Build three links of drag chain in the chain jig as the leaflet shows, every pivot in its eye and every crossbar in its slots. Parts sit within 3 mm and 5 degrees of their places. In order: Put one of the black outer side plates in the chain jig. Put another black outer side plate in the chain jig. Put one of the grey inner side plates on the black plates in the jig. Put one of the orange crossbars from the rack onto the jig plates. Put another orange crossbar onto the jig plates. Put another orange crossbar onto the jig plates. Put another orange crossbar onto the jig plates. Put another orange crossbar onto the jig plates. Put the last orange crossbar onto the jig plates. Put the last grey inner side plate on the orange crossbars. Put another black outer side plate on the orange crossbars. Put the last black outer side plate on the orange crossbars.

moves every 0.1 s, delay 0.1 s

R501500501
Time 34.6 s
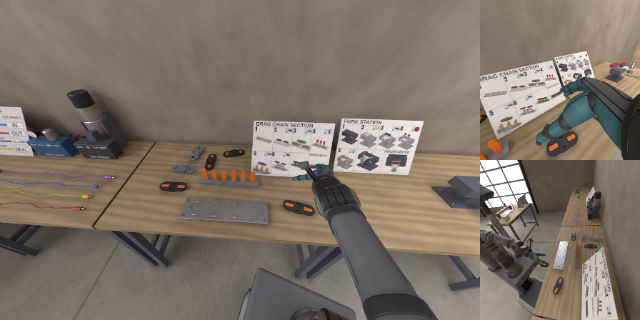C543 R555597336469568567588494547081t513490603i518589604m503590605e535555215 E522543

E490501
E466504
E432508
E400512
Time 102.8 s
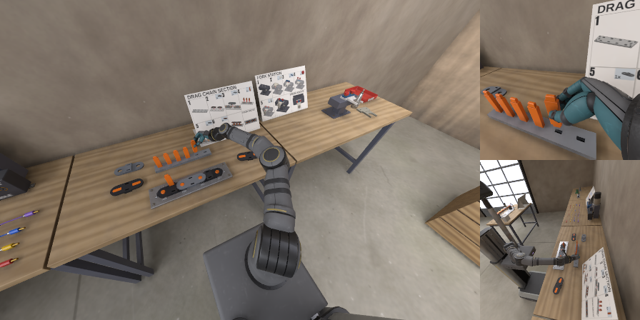C549 R438648405431564466456500590007t512527604i518546606m503548605e529604337 E474549

hold
R501498480
R501498459
R502497443500501499500
R501498439499501499500
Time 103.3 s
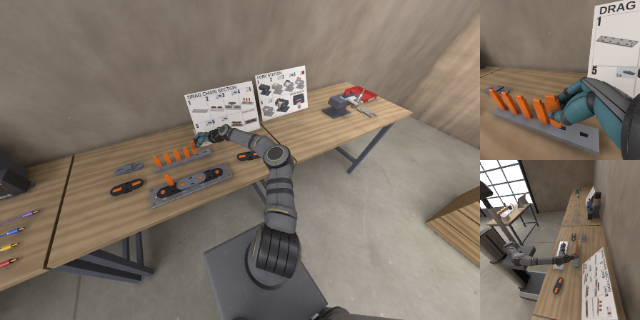C549 R438647400431564466456499590007t512527604i518546606m503548605e534600335 E474549

R498498438499501499500
R495498439499501500500
R492497439499502500500
R489497440
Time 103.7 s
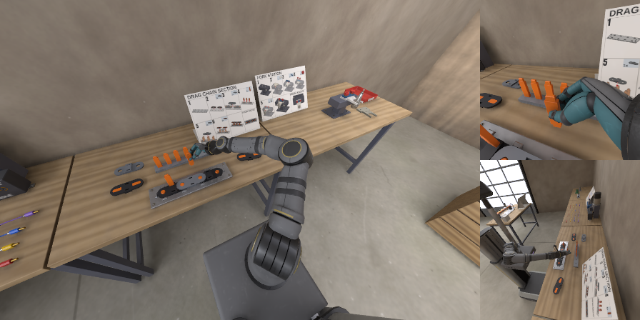C549 R438647379431564468458500591007t512527604i518546606m503548605e542588330 E474549

R487496440499502499500
R484496442
R476496447499502499500
R469498455499502499500
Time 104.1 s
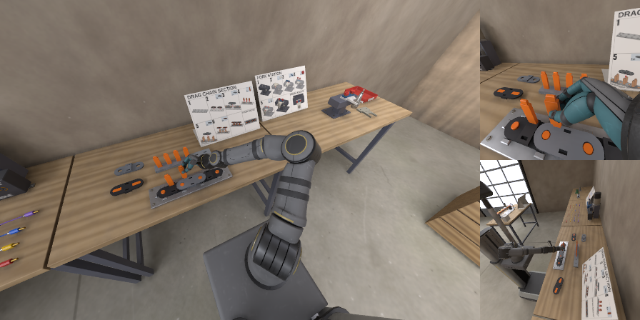C549 R433645358430565469460501592007t512527604i518546606m503548605e540576324 E474549

R471506469499502499500e462484495
R479513482e471497502
R490512493499501500500e484503505
R496507498e494503504
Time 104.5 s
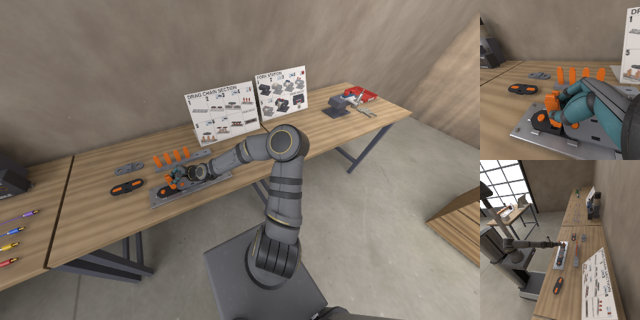C549 R424647345430565470462502593007t512527604i518546606m503548605e529569322 E474549

Re498501501
hold
hold
hold
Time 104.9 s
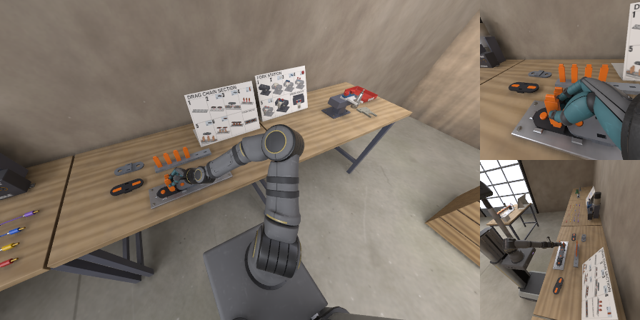C549 R423649344430565470463503593007t512527604i518546606m503548605e527570323 E474549

hold
R500501501
R499503502
R498504503
R498505503
R499506502500501501500
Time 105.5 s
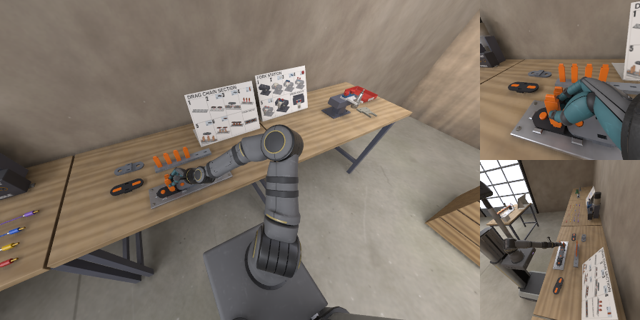C549 R423649345430565470463503593007t512527604i518546606m503548605e527571323 E474549

R501507500501502501500
R502507499501503501500
R502507499501503500500
R501505500500502500500
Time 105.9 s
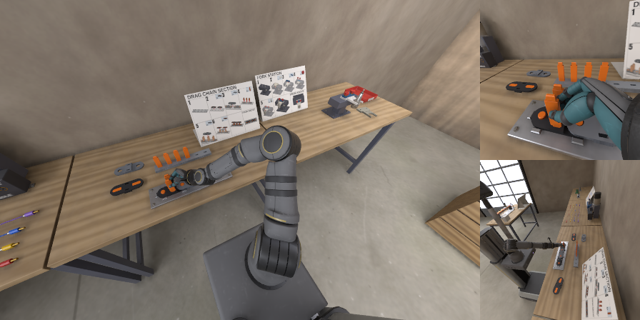C549 R422652345429564472464502593007t512527604i518546606m503548605e526573325 E474549

hold
hold
hold
hold
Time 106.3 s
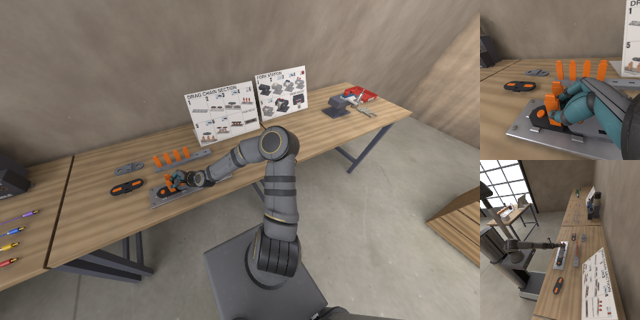C549 R423653345428564473466502594007t513528604i518546606m503548605e525573325 E474549

Rt500501500i500499500
Rt499500500i500499500
Rt500499500i500501500m500501500
Rt500498500i500502500m500502500
Rt500498500i500503500m500503500
Rt500497500i500504500m500504500
Rt500496500i500508500m500506500
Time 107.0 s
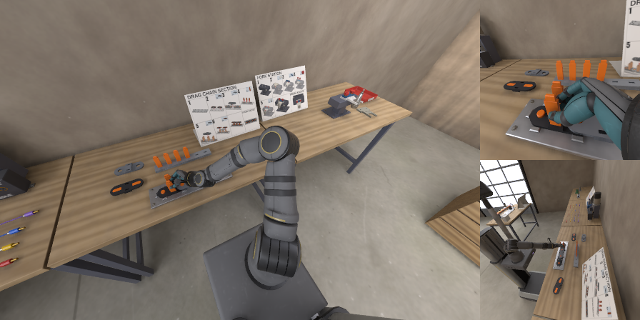C549 R423653345428564473466502594011t512525605i518548606m503550605e525573325 E474549

Rt500499500
hold
Ri500501500
R507495502
